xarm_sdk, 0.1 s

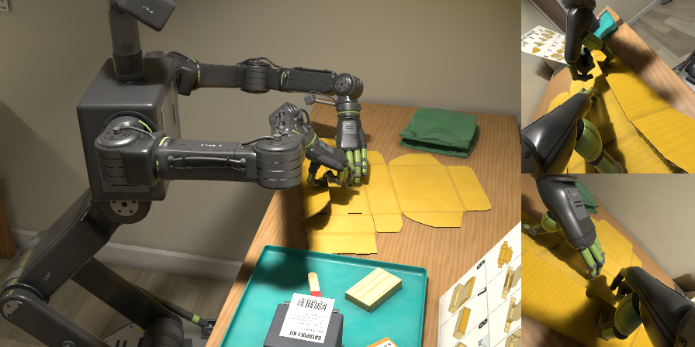R 476 32 871, 3 0 -100, 100 3 3, 26, tips 16 18 106, 16 74 107, 6 44 74, -10 40 66, -21 39 60. L 516 163 841, 1 1 -100, -1 100 1, 96, tips 15 37 106, 21 -129 107, 4 -129 109, -12 -131 104, -31 -125 84. Base. Camera 368 -1376 1732, -4 86 -50, 100 4 -2
right.set_servo_cartesian([475.9, 31.6, 871.0, 178.0, 0.0, 91.5])
right.set_gripper_position(226)
right.move_thumb(15.7, 18.3, 106.3)
right.move_index(16.4, 74.1, 107.4)
right.move_middle(6.2, 43.6, 74.4)
right.move_ring(-9.8, 40.4, 66.2)
right.move_little(-21.3, 39.3, 59.6)
left.set_servo_cartesian([516.3, 163.2, 841.3, 179.3, 0.7, -179.3])
left.set_gripper_position(850)
left.move_thumb(15.5, 36.6, 105.8)
left.move_index(21.4, -129.4, 106.8)
left.move_middle(4.2, -128.6, 109.2)
left.move_ring(-12.4, -131.1, 104.1)
left.move_little(-30.7, -124.9, 83.5)
base.move(0.0, 0.0, 0.0)

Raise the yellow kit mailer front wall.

right.set_servo_cartesian([483.0, 31.1, 858.0, 177.1, 0.1, 91.4])
right.set_gripper_position(203)
right.move_thumb(16.7, 21.3, 105.3)
right.move_index(16.5, 74.6, 107.1)
right.move_middle(6.2, 43.5, 74.9)
right.move_ring(-9.6, 40.5, 65.9)
right.move_little(-20.6, 39.3, 59.3)
left.set_servo_cartesian([514.2, 164.9, 834.2, 177.4, 0.1, -179.8])
left.move_thumb(15.5, 36.9, 105.6)
left.move_index(21.8, -129.1, 107.4)
left.move_middle(6.2, -121.2, 113.5)
left.move_ring(-12.3, -130.4, 104.0)
left.move_little(-30.8, -125.3, 83.0)
base.move(0.2, 0.0, 0.0)
